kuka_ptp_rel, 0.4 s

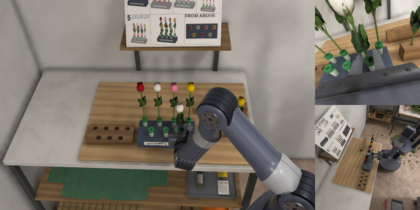R joints -19 56 102 67 -61 -22, 589 -9 919, 73 -60 -31, -63 -77 0, 28. Torso joints 529. Base. Camera -80 624 2014, 55 -42 -72, -65 -76 -5

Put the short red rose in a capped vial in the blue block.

PTP_REL {A1 -2.17, A2 -0.61, A3 1.62, A4 1.68, A5 -1.13, A6 0.72}
